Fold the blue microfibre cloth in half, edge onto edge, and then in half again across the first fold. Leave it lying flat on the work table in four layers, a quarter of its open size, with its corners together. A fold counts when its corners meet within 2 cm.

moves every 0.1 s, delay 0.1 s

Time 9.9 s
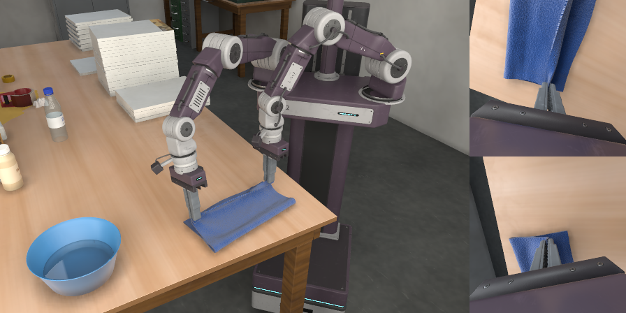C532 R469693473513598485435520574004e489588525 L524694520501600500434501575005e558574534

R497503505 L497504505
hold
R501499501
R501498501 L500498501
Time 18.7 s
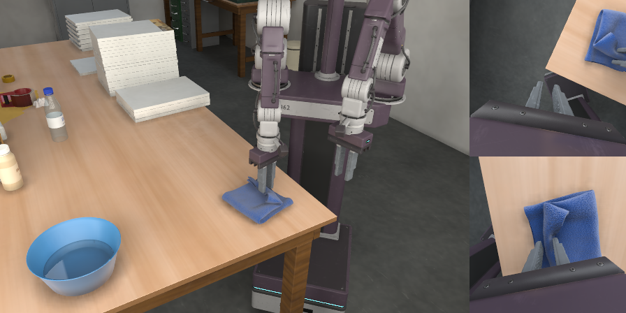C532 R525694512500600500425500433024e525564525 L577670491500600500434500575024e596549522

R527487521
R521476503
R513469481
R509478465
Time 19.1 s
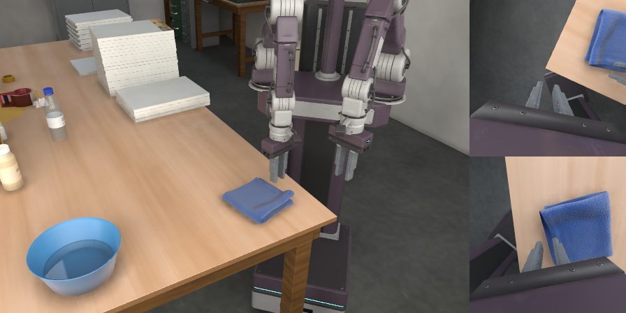C532 R533686513500600500425499433024e532556531 L577670492500600500434500575024e596549522

R508493461
R506502467
R504504477
R502502488
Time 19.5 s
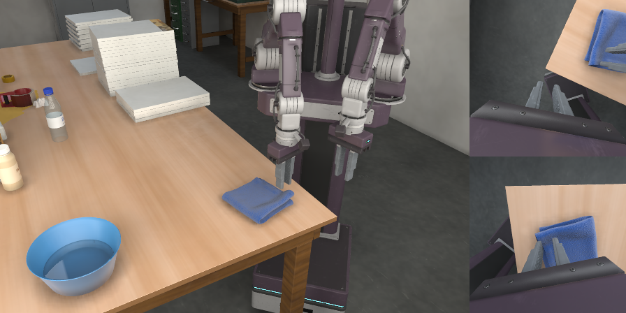C532 R536685499500600501425500433024e533560528 L577670491500600500434500575024e596549522

hold
hold
hold
R500508501
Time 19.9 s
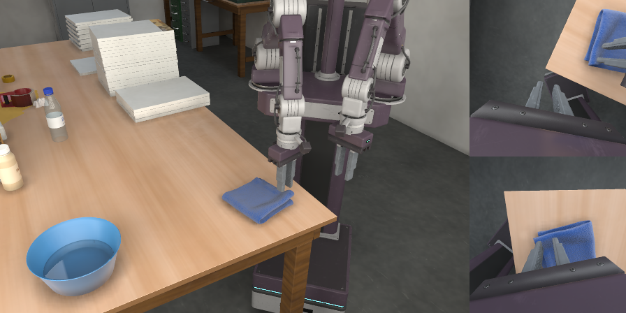C532 R536685499500600500425500433024e533560528 L577670492500600500434500575024e596548522

R500516501
R500523500
R499525500
R500521501
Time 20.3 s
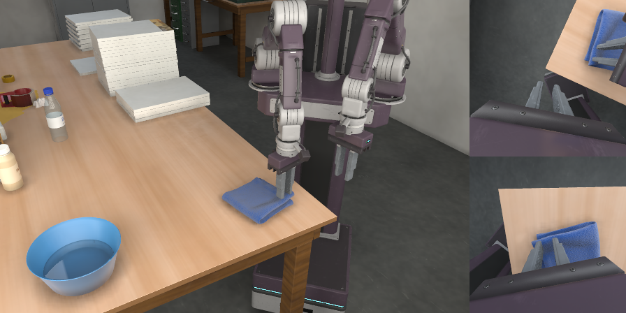C532 R536694498500600500425500433024e534567523 L577670491500600500434500575024e596549522

R500514501
R500507501
R500501501
R499492503
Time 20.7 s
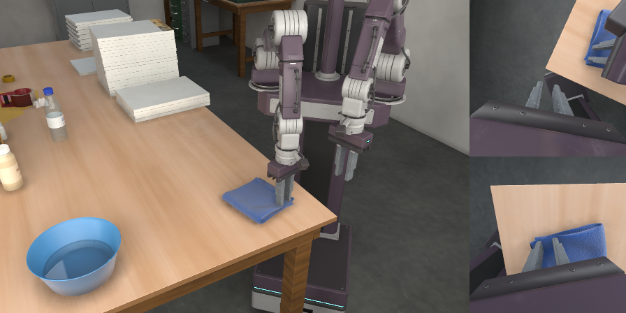C532 R536698498500600500425500433023e534570521 L577670492500600500434500575024e596548522

R496484505
R490478511
R483477519
R476483527
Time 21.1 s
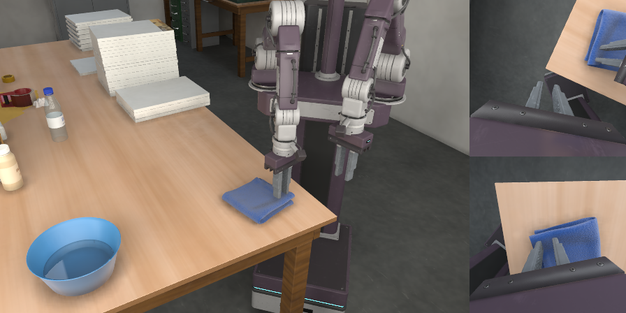C532 R532690503500600500425500433024e531562526 L577670491500600500434500575024e596549522

R471491532
R469501534
R470509533
R475518527
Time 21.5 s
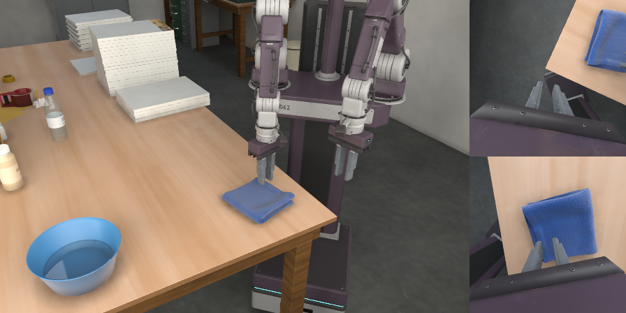C532 R519690516500600500425500433024e521559529 L577670492500600500434500575024e596549522

R482523521
R490522513
R496516506
R499508502
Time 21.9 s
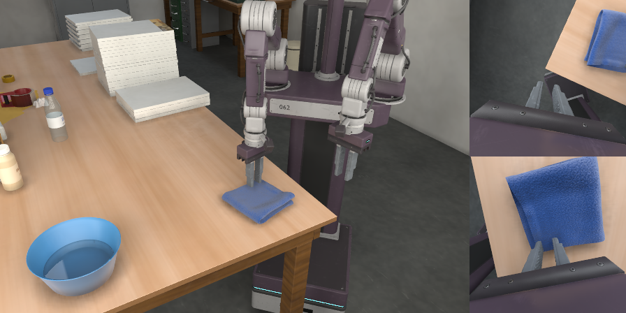C532 R514698522501600500425500433023e514567524 L577670491500600500434500575024e596549522

hold
hold
hold
hold
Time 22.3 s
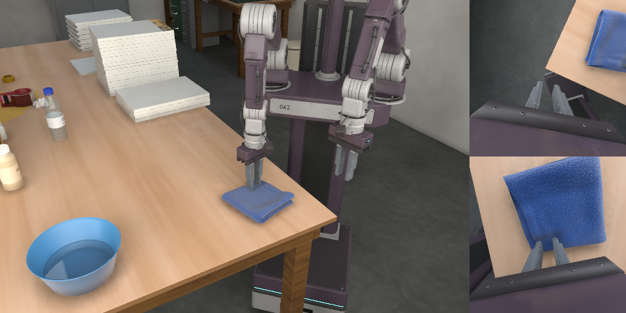C532 R514699522500600500425500433023e514567524 L577670492500600500434500575024e596549522

R501493501501500500500
R501483501503500500506
R500472501504500499500
R500464501503500499532
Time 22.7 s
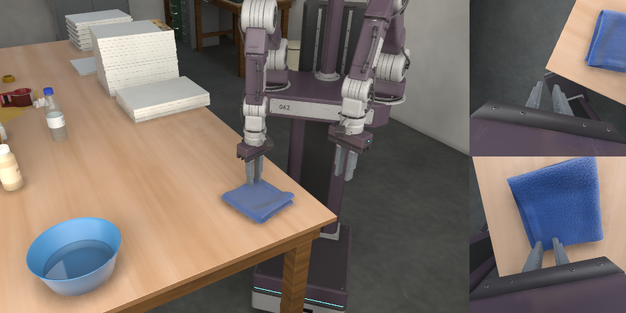C532 R513690522501600503425503433044e515561528 L577670491500600500434500575024e596549522

R501458501503500500500
R501456501502500500514
R500458500
R500462501
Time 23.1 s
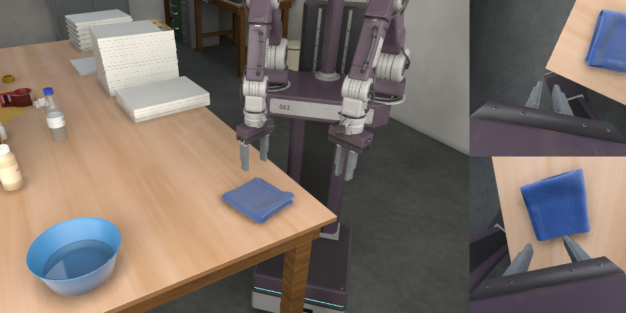C532 R514674522501600505426504433069e518548542 L577670492500600500434500575024e596549522

R501470501
R501478501500500500500
R501488500
R500495500
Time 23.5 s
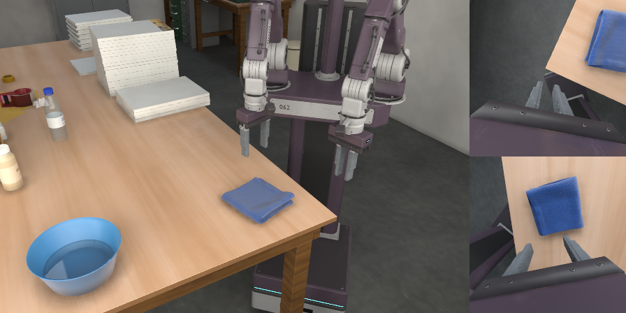C532 R514665522501600505426504433069e521542551 L577670492500600500434500575024e596549522

hold
hold
hold
hold
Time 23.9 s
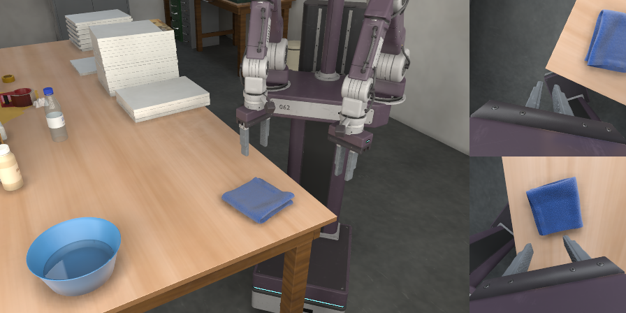C532 R514665522501600505426504433069e520542551 L577670492500600500434500575024e596549522

hold
hold
hold
hold
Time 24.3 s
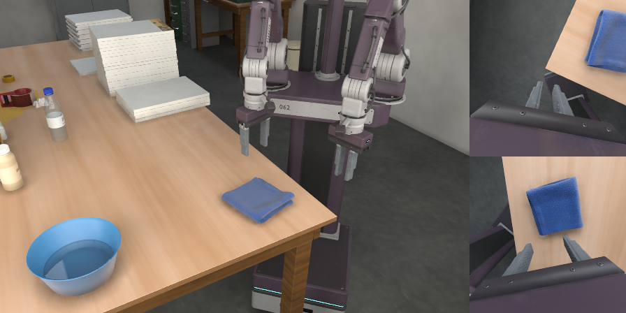C532 R514665522501600505426504433069e520542551 L577670492500600500434500575024e596549522

hold
hold
hold
hold
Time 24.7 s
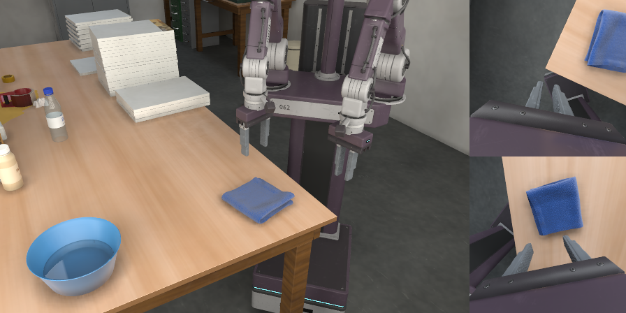C532 R514665522501600505426504433069e520542551 L577670492500600500434500575024e596549522

done
